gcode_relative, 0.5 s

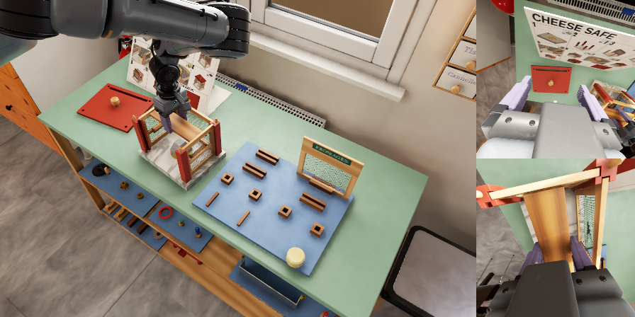R 366 -115 170, 0 0 -100, 99 -12 0, 55. L 587 259 339, 0 0 -100, 0 -100 0, 94. Base. Camera -177 -714 978, 52 34 -79, 55 -84 0

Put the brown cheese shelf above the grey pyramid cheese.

T1 G91 G1 X-0.3 Y0.0 Z-11.6 A0.0 B0.0 C0.0 S45.0
